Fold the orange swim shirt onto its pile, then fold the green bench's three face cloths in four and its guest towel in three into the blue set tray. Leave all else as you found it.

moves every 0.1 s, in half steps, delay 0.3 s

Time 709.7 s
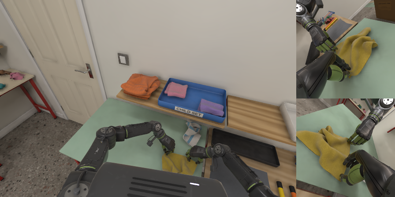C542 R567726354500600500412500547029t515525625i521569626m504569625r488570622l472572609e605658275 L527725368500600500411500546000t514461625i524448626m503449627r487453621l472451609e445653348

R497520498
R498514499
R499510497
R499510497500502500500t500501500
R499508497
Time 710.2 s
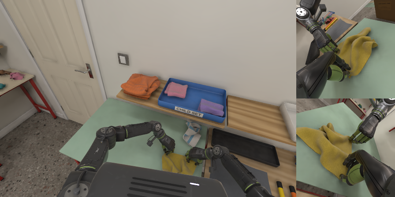C542 R566729354500600500412500547029t515524625i521568625m504568625r488570622l472572609e604661275 L527725368500600500411500546000t514461625i524448626m503449627r487453621l472451609e445653348

R500506496500500500500t500502500
hold
Rm500501501
R499506497
Rt500502499i499502500
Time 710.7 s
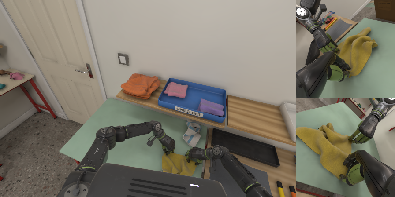C542 R566729354500600500412500548029t515524625i521568625m504568625r488570622l472572609e604661275 L527725368500600500411500546000t514461625i524448626m503449627r487453621l472451609e445653348

hold
Rt500506499i500496500m500495500r500495500l500495500
R497504498t500504500
R497504498i500495500m500495500r500495500l501495500
R497504498t500503501i500495500m500495500r500495500l501495500
R497504498i500495500m500495500r500495500l500495500
R494504499t500505500i500495500m500495500r500495500l500495500
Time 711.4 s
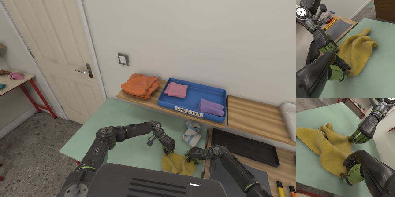C542 R565729355500600501412499548021t515528624i521564625m504563625r488564622l472566609e603661276 L527725368500600500411500546000t514461625i524448626m503449627r487453621l472451609e445653348

R494504499t500507500i500494500m500495500r500495500l500495500
R494504499i500495500m500495500r500495500l500495500
R494504499t500507500i500494500m500495500r500495500l500495500
R494504499t500507499i500494500m500495500r500495500l500495500
R494504499t500508499i500494500m500495500r500495500l500495500
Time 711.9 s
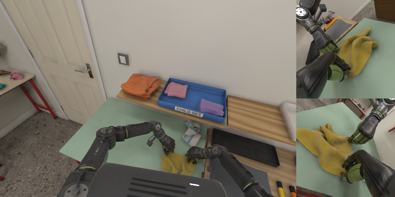C542 R564729356500600500412500548009t515532625i521557626m504556625r488557622l472559609e603661276 L527725368500600500411500546000t514461625i524448626m503449627r487453621l472451609e445653348

Rt500508499i500493499m500494500r500494500l500495500
Rt500503499m500494499r500494500l500495500
Rt500509497i500495498m500498498
Rt501514496i499492497m500497498
Rt501516495i499491497m500497498
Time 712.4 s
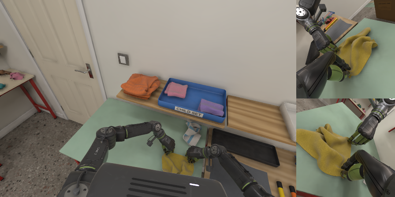C542 R563729356500600501412500548001t515535626i521551626m504550626r487548622l472550609e602661277 L527725368500600500411500546000t514461625i524448626m503449627r487453621l472451609e445653348

Ri499491497
hold
hold
R500504496t502521493i498489496m501495498
R500502496t502526490i498486494m501493497
hold
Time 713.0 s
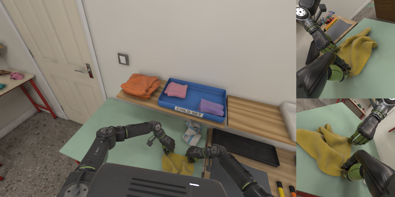C542 R563729356500600500412500548000t515537625i523551626m504550626r487546622l472549609e602661277 L527725368500600500411500546000t514461625i524448626m503449627r487453621l472451609e445653348

hold
R500500496
Rt502525490
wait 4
R498492492501498498500 L496490495503498499500
R495480488504498497500 L493480492504498497500
R491462483506498497500 L491468488507498495500
R488450480509496496500 L487460486510496494500
R486442476510496494500 L484452484512496495500
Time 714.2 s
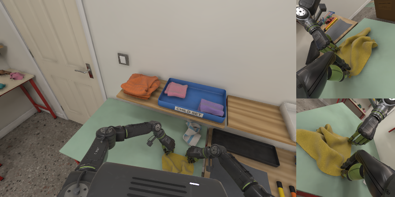C542 R563727355501600502412500547000t515537625i523551626m503550626r487546622l472549609e604660276 L526724367500600501411500545000t514461625i524448626m503449627r487453621l472451609e442652348

R485440473511496492500 L481448480512496495500
R483440470513494493500 L481446473513496493500e449464501
R482442467515494494500 L480444470516496493500
R481442464516496493500 L476444468516498493500
R483442465516496493500e525470475 L476444468516498493500
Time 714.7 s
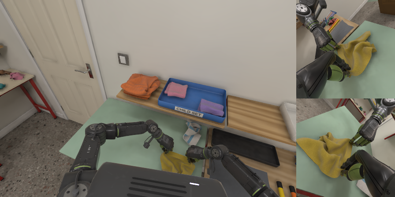C542 R560714350506599511410500544000t515538625i523551626m503550626r487546622l472549609e612654269 L523713364505599511409500542000t514461625i524448626m503449627r487453621l472451609e429645349

R483442465515496494500 L476446468515496494500
R483442465515496494500 L476446468515496494500
R484444463516496493500 L476446468516496493500t504474490
R484444463516496493500 L477446471517498494500
R483442465517496494500 L477444471516498495500
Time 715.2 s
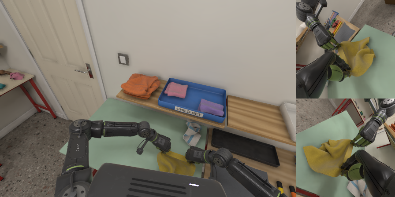C542 R554697341511596527408500540000t515538625i523551626m503550626r487546622l472549609e618648262 L516697355512596527408500539000t514461625i524448626m503449627r487453621l472451609e416636346

R484442468517498494500 L479442472517498494500
R485442469518500492500 L481442473517500494500
R484440471518500492500 L481442473517500494500
R488446473516500493500 L481444476516500495500
R490452476513502493500 L482452479516500495500
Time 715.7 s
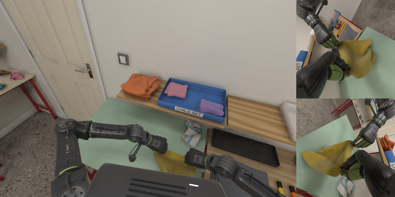C542 R550682333517589543407500538000t515538625i523552626m503551626r487546622l472549609e621643257 L511681348518589542407501538000t513461625i524448626m503448627r487453621l472451609e406632342

R492462482510502494500 L486464483513500498500
R494474485507500495500 L490474490508500498500
R498486492504500497500 L495484497
hold
R503498499 L498500499
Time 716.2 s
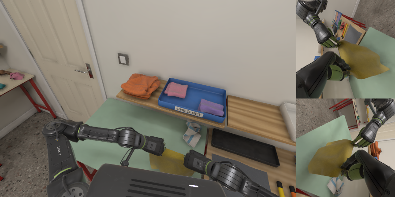C542 R547670328521583552407500538000t515539625i523552626m503551626r487546622l472549609e622640256 L508670344522583552408501538000t513460625i524448626m503448627r487453621l472451609e400628339

R503498499500500500500
hold
hold
hold
hold
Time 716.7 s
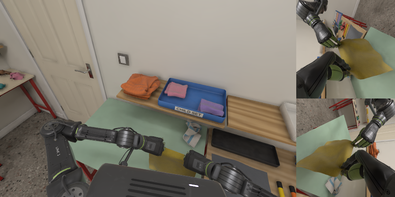C542 R546669327521582553407500538000t515539625i523552626m503551626r487546622l472549609e622640256 L507669344523582553408501538000t513460625i524448626m503448627r487453621l472451609e400628338

hold
hold
hold
hold
hold
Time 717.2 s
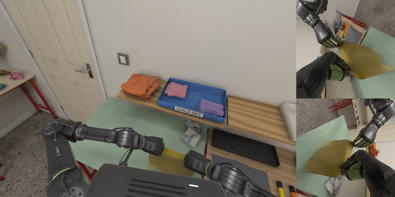C542 R546669327521582553407500537000t515539625i523552626m503551626r487546622l472549609e622640256 L507669343523582553408501538000t513460625i524448626m503448627r487453621l472451609e400628338

hold
hold
hold
hold
hold
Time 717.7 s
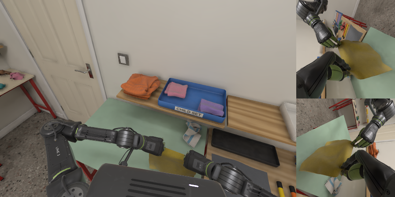C542 R546669327521582553407500537000t515539625i523552626m503551626r487546622l472549609e622640256 L507669343523582553408501538000t513460625i524448626m503448627r487453621l472451609e400628338

hold
hold
hold
hold
hold
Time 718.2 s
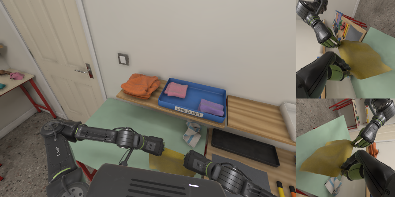C542 R546669327521582553407500537000t515539625i523552626m503551626r487546622l472549609e622640256 L507669343523582553408501538000t513460625i524448626m503448627r487453621l472451609e400628338

hold
hold
hold
hold
hold
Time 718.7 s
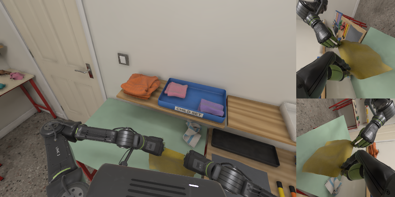C542 R546669327521582553407500537000t515539625i523552626m503551626r487546622l472549609e622640256 L507669343523582553408501538000t513460625i524448626m503448627r487453621l472451609e400628338

hold
hold
hold
hold
hold
